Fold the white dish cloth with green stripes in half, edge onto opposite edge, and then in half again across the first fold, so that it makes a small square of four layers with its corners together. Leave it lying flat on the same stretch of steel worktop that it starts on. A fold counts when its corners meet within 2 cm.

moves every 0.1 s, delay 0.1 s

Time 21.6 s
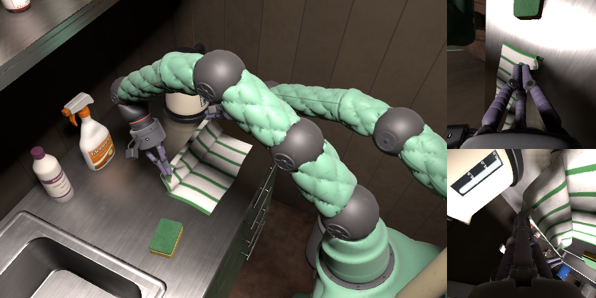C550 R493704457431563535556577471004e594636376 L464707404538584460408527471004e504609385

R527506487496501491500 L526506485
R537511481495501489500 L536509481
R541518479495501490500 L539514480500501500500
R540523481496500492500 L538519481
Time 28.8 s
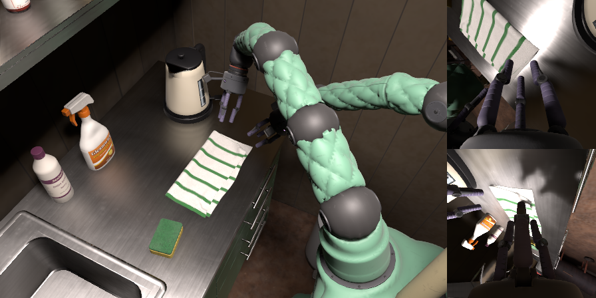C550 R528718443437577510576564488038e614623380 L507718465474582448441529575035e534621422

R458513466500508500500 L531511471500498501500
R458514466500508500500 L531512470499498501472
R465513472501507501500 L528512472
R473514480501505501500 L522512474
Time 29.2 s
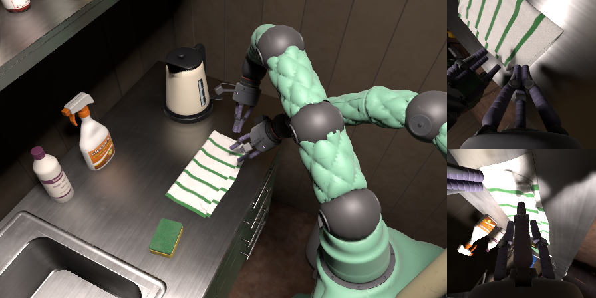C550 R514724432438577515575564481038e603624374 L518723455474581447440529574002e536617420

R483514489 L515513477
R489514495 L510512480
R494512498 L506510484
R497508499500500500500 L504507488
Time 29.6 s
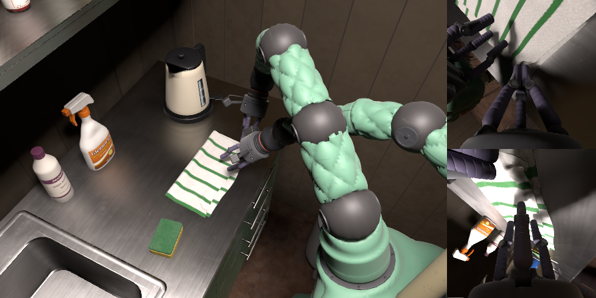C550 R509729430438577517574564480038e599629372 L522728448474581447439529574002e537615419

R499504499 L503504492
hold
hold
hold
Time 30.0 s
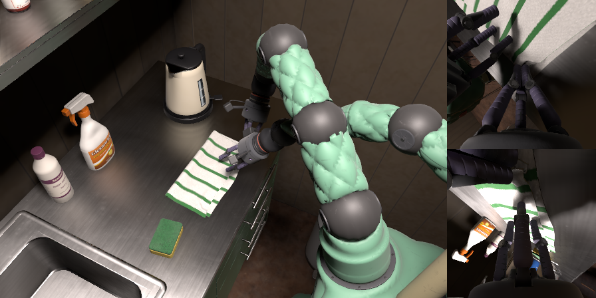C550 R508730430438576517574564479037e598630372 L523729447474581447439529574002e537616419

hold
hold
L498500495
L497503492
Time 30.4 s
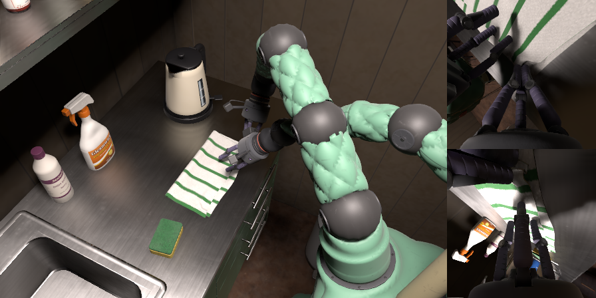C550 R508730430438576517574564479037e598630372 L522729447474581447439529574002e536616419

L495503489
L495502489
L496500490
L498500491
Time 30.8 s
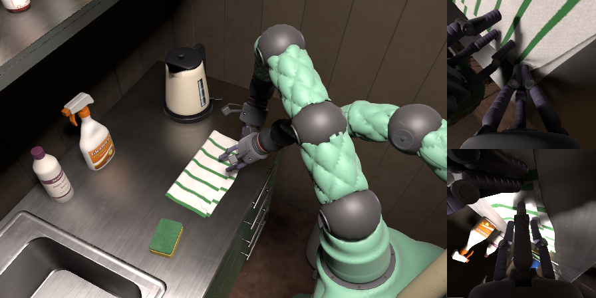C550 R508730430438576517574564479037e598630373 L521731443474581447439529574002e535615417

L499501494
L500502497
L501501501
L503501504
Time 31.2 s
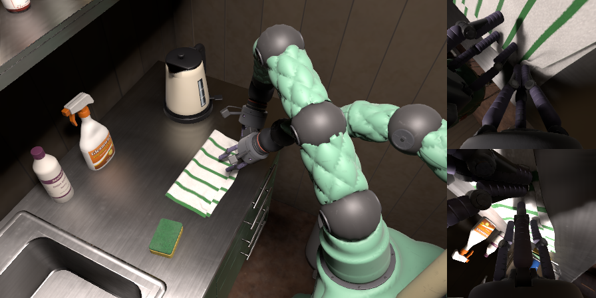C550 R508730430438576517574564479037e598630373 L520731442474581447439529574002e535615417

L505501507
L506500509
L507500510
L507500510
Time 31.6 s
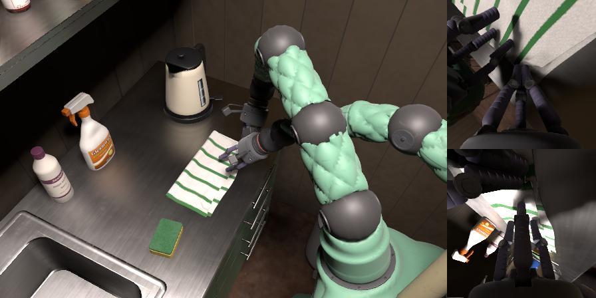C550 R508730430438576518574564479037e598630373 L521731445474581447439529574002e536616418

L507500510
L506499509
L504495508
L501490509
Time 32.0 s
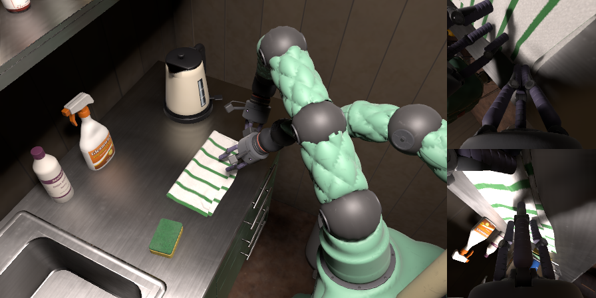C550 R508730430438576518574564479037e598630373 L524731449474581447439529574002e537618420

L497480512
L494472516
L492471518
R501502497 L492475517
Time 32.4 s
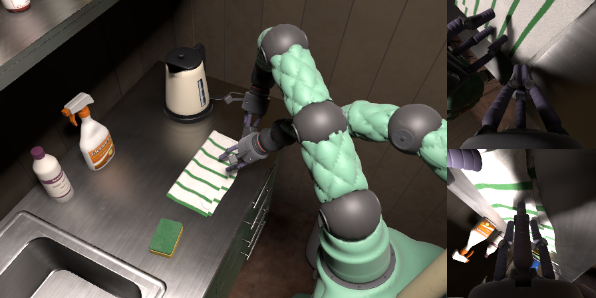C550 R508730430438576518574564479037e598630373 L522724454474581447439529574002e538616420

L494484511
hold
hold
hold
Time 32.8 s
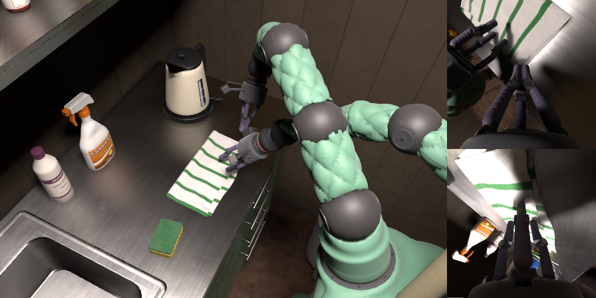C550 R508730430438576518574564479037e598630372 L520720457474581447439529574002e538616420

R504495496 L495498502500500500510
R508488497 L488497506500501500514
R515481501500499500500 L480496510501502500500
R522476508500498500500 L477495511501503500521
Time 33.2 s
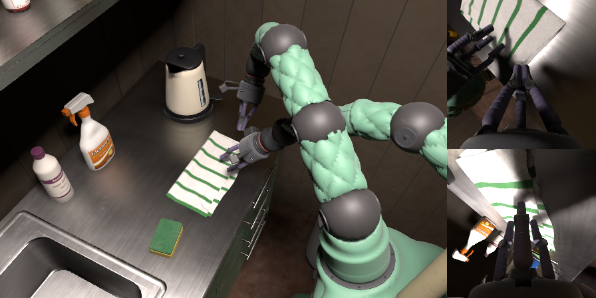C550 R510728430438577517574564479038e599628372 L517720459474581447440529574002e537617420

R531479516500496500500 L477495511501503500500
R536484523500495500500 L478496511501503500524
R539488527500495500500 L479496511501503499500
R538489528500495500500 L480496510501503500504
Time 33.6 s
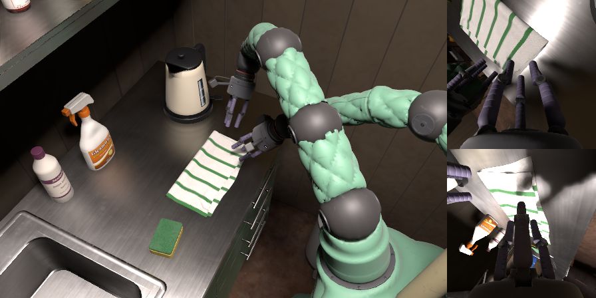C550 R522721437437576514575564483038e609623377 L508719464473582449443529577031e534620422

R532490524500496500500 L483496508
R525493518500496500500 L487497505501502500500
R515496509 L493497503
L497498500
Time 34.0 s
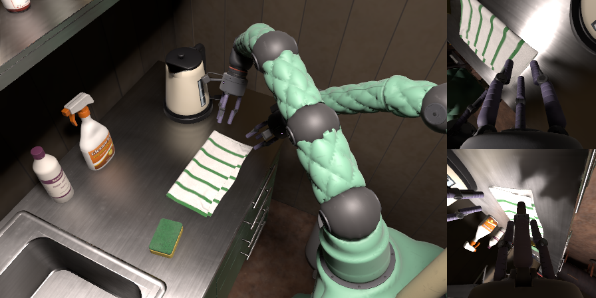C550 R531719445436576511575565487038e616623381 L503718467472582450445529578035e533622422

hold
hold
hold
R493503497500502500500 L499503495500501500500
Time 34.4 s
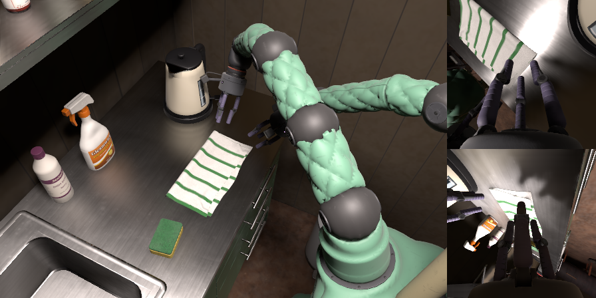C550 R531719445436576511575564487038e616623381 L503718467472582450445529579035e533622422

R485509495500503500500 L496509490500503500500
R474516492500505500500 L492517485500505500500
R468520491500506500500 L490522481500506500500
R471521493501505500500 L491523482500505500500
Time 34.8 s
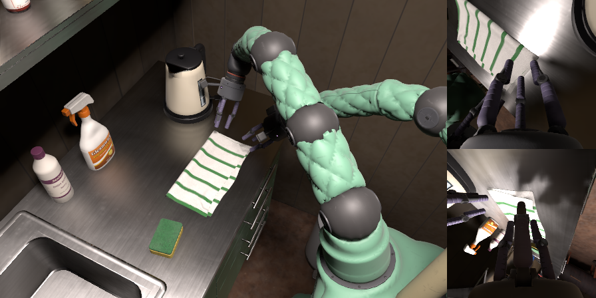C550 R524724444437577514575564483038e610628380 L501724463469582452449529581035e531622421

R478518495501503500500 L493520486
R487513498 L495514491
R493509499500501501491 L497509493500501500500
R498505499 L499504495
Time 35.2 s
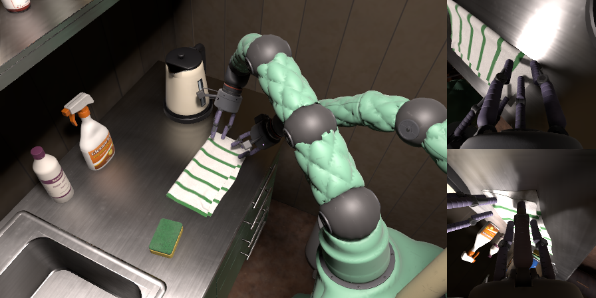C550 R517730443438577516574564481038e605633380 L498730459468582452451529582035e530624421

R501503498500500500481
R503504498
R503504498500500500481
R503503498
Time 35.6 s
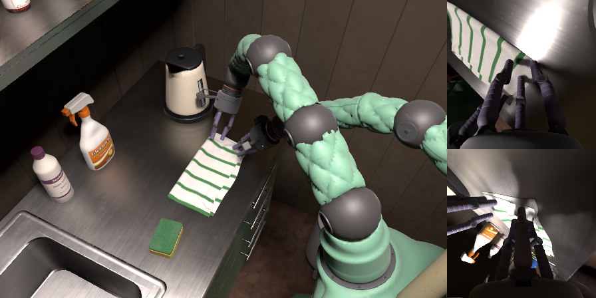C550 R518731443438577516574564481011e605634380 L498730459468582453452529583035e530624421

R503503498500500500489 L500502498500500501490
R503503497 L501503498
R502503497 L501503499500500500490
R502503497 L502504500
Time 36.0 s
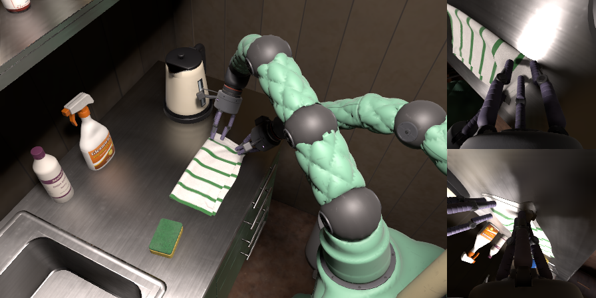C550 R518731443437576516574565481004e605634380 L499730459468582452452529583025e530624421

L501503501501500500490
L501504501501500501490
L501505501501500501490
L501506501
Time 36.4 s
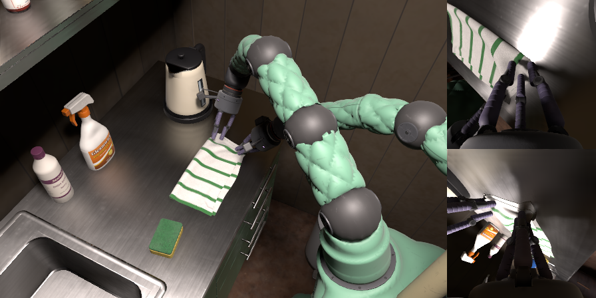C550 R518731443437576516574565481004e605634380 L499730459468582452452529582023e530625421

L501506502501500500490
L500505501501500501492
L499505501501500501493
hold
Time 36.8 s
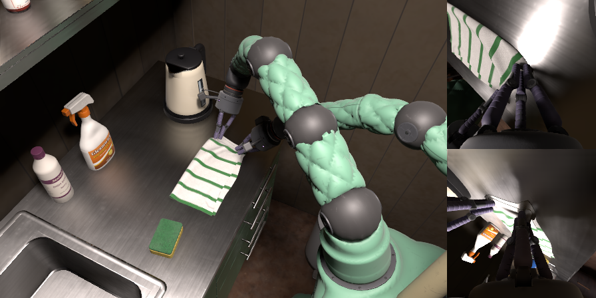C550 R518731444437576517573565481004e605635380 L500731459468582452452530582006e530625422

hold
R502497495 L498497500
R502489495 L498489500
R502475496 L499476500
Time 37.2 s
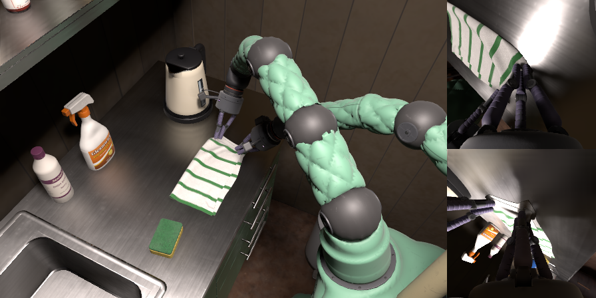C550 R518730443437576516574565481004e605634380 L500731459468581451452530582006e530625422

R503464497 L500464500502499501500
R504461498500498499500 L500461500
R504468498 L500466500501499501490
R503480498 L499478501
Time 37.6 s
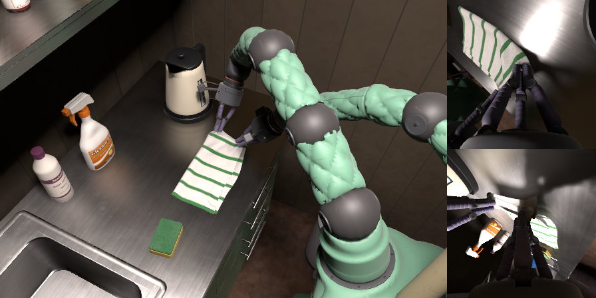C550 R518719444437576516574565482004e607626378 L500720459469582452451529582006e531618418

R503490498499499500500
R503497497
L499497500501500500500
R503499496
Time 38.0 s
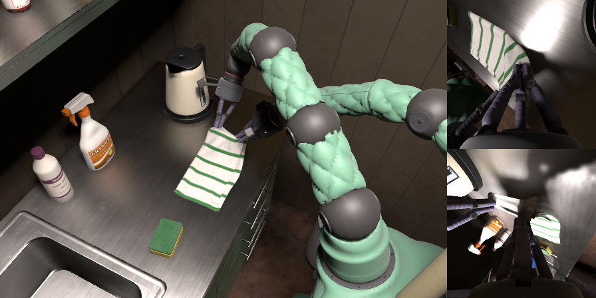C550 R518717444437576515574565482004e608625378 L500718459469582451450530581005e531617418

hold
hold
hold
hold
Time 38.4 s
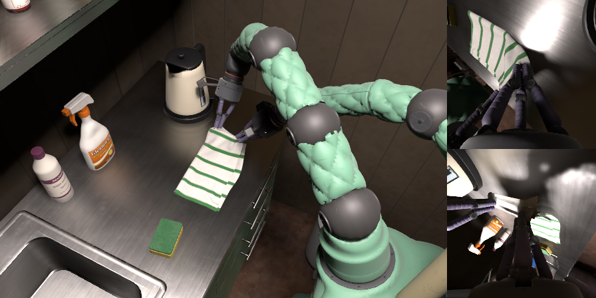C550 R518717444437576515574565482004e608625378 L500718459469582451450530581005e531617418

R503489497 L499485501501500501500
R504477498500498499500 L499472502501499501500
R504459499500497499500 L499453502501498501500
R505447500499496499500 L499440502501497501500
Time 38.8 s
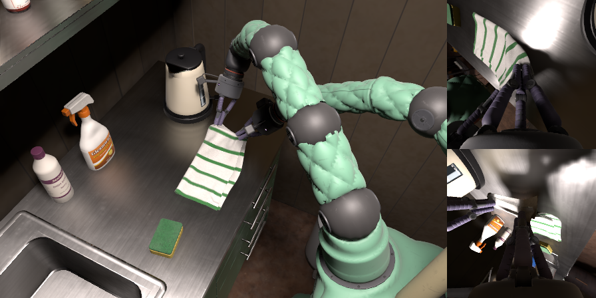C550 R518711444437576515574565484004e609622377 L500711460470582451449530581005e532613416

R505440501499496499500 L499432502501497501500
R506438501499496499500 L499430502501496501500
R506439501499496499500 L499432502500496501500
R506440502499495499500 L499436503500495501500
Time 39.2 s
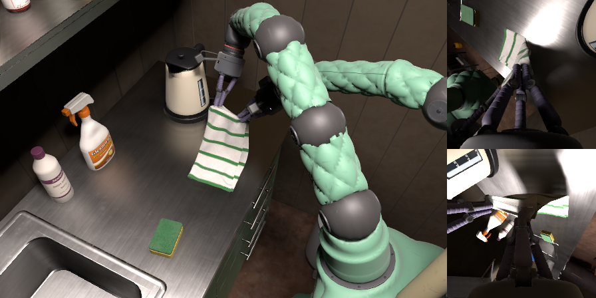C550 R519693446436576512575565486004e611615375 L500691460472582450446529579005e533606411

R507443503499495499500 L499439503500495501500
R507446503499494499500 L500442503501495501500
R507454502500495499500 L500450502501496501500
R506464501500496499500 L500461501501497501500
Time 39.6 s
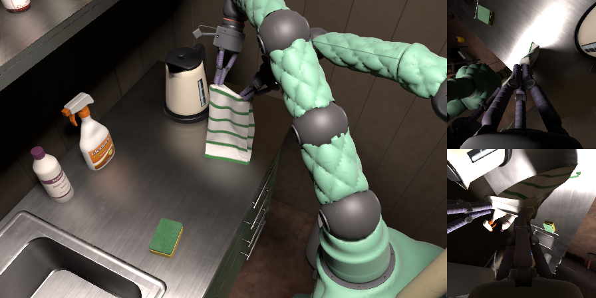C550 R520671448436576508576565491004e613610374 L500669462475582449441529575005e535601408

R505478499 L499476500500498501500
L498487499
hold
hold
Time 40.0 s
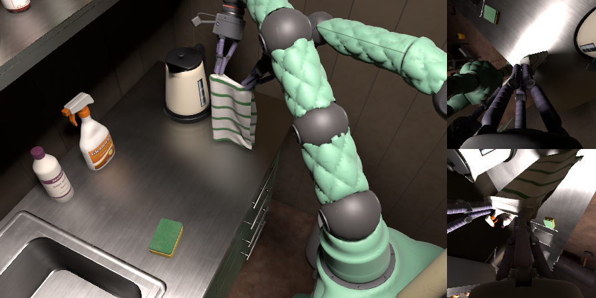C550 R521666449436576507576565493004e613610374 L500664462476582448440530574005e535601408

hold
hold
R504498497
hold
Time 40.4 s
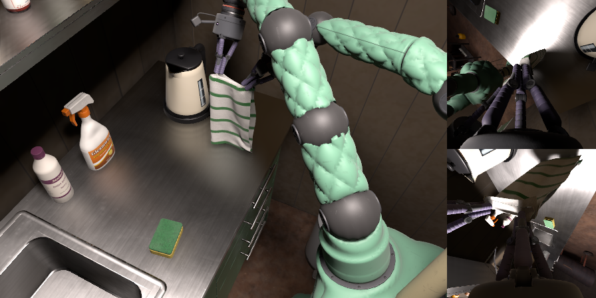C550 R521666448436576507576565493004e613610374 L501664462476582448440530574005e535601408

hold
hold
hold
hold
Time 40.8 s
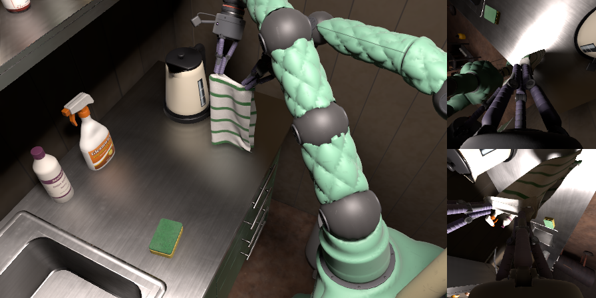C550 R521666449436576507576565493004e613610374 L500664462476582448440530574005e535601408

hold
hold
hold
hold
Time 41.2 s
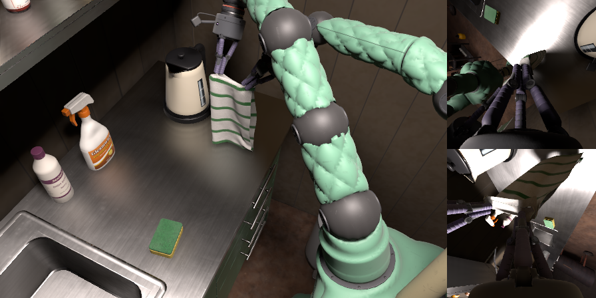C550 R521666449436576507576565493004e613610374 L500664462476582448440530574005e535601408

hold
hold
hold
hold
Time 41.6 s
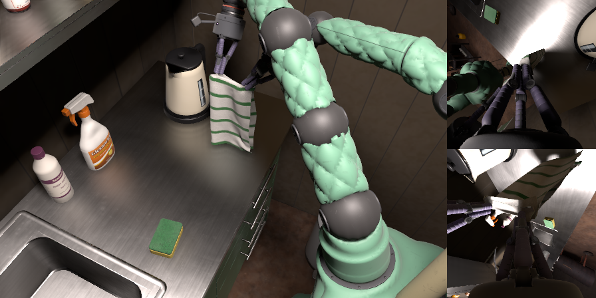C550 R521666449436576507576565493004e613610374 L500664462476582448440530574005e535601408

hold
hold
hold
hold
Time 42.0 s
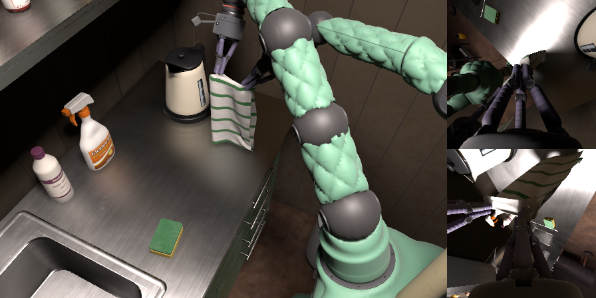C550 R521666449436576507576565493004e613610374 L500664462476582448440530574005e535601408

hold
hold
hold
hold
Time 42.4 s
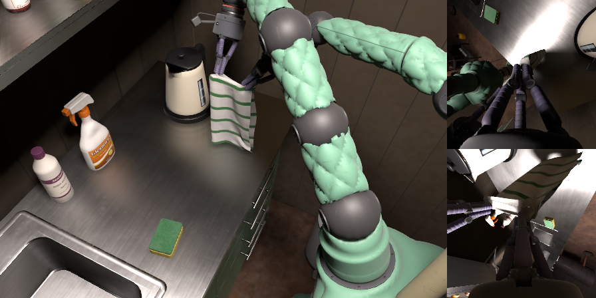C550 R521666449436576507576565493004e613610374 L500664462476582448440530574005e535601408

hold
hold
hold
hold
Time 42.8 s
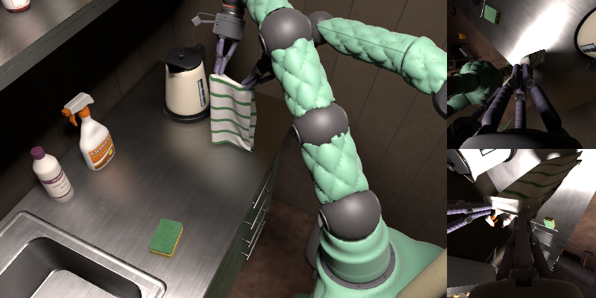C550 R521666449436576507576565493004e613610374 L500664462476582448440530574005e535601408

hold
hold
hold
hold
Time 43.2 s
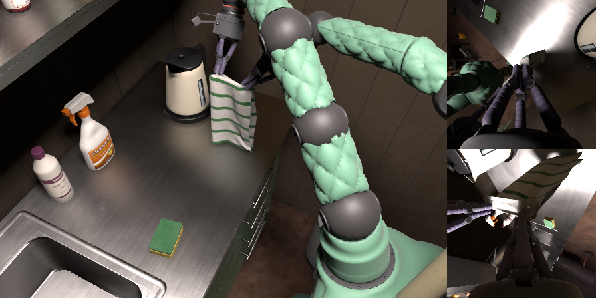C550 R521666449436576507576565493004e613610374 L500664462476582448440530574005e535601408

hold
hold
hold
hold
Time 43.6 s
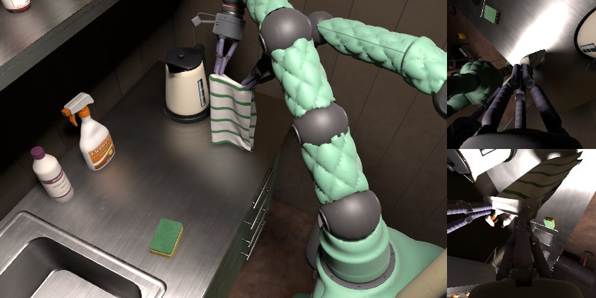C550 R521666449436576507576565493004e613610374 L500664462476582448440530574005e535601408

hold
hold
hold
hold
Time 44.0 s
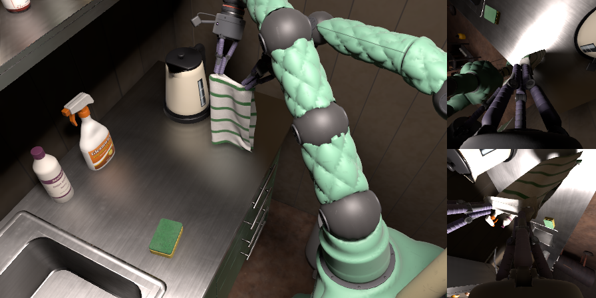C550 R521666449436576507576565493004e613610374 L500664462476582448440530574005e535601408

hold
hold
hold
hold
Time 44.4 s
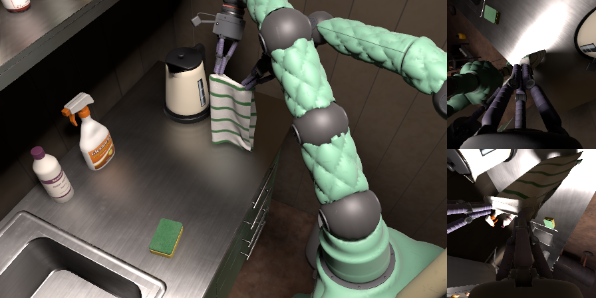C550 R521666449436576507576565493004e613610374 L500664462476582448440530574005e535601408

R499501489 L495499492
R495504479 L490502482
R488508466 L483506468
R483511456 L479509459
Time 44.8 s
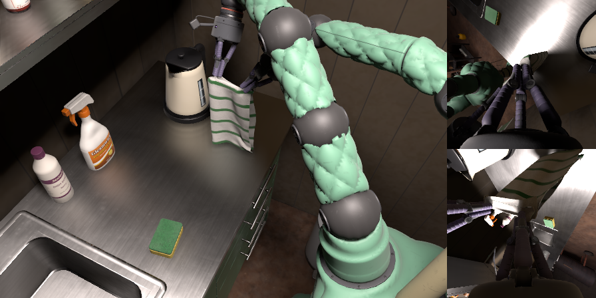C550 R518668444435576507576565493004e613607371 L498666457476582447440530574005e534598404

R481513450 L476511453
R480515449 L476512452
R482517451 L477514453
R483521453 L478518456
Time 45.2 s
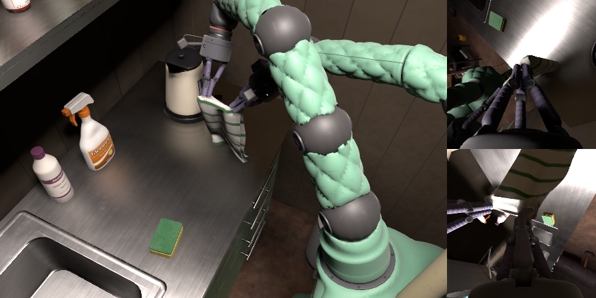C550 R512672429436576508576565493004e611603365 L491670442476582448440530574005e532593396

R485528458499499500500 L480526462
R487536463e485503493 L482533467
R489542467 L484539471
R490544469 L485542473
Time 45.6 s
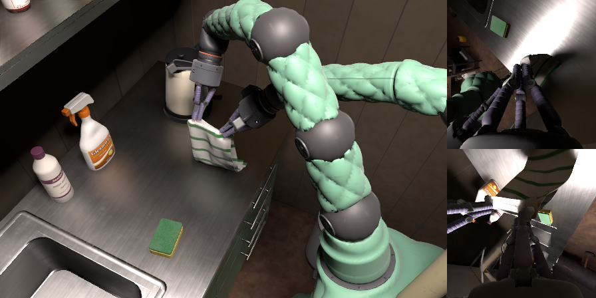C550 R505684415435576507575565493004e606601359 L484683428476582447439530574005e529590389

R491545471 L487543474
R493544474 L488542477e491516503
R499538487 L494537490
R507532503 L502532507
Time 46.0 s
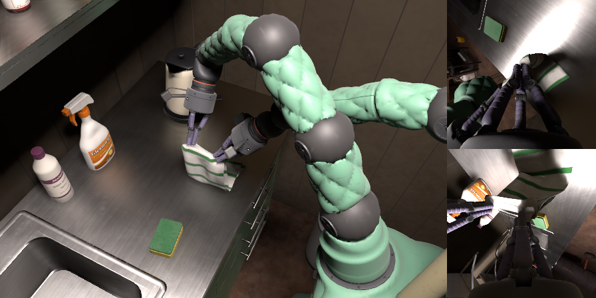C550 R501700407435576507576565493004e600607358 L481698420476582447439530574005e526595389

R515527521 L511527524
R520524532 L515525535
R520521531 L515521534
R516516523 L512516527
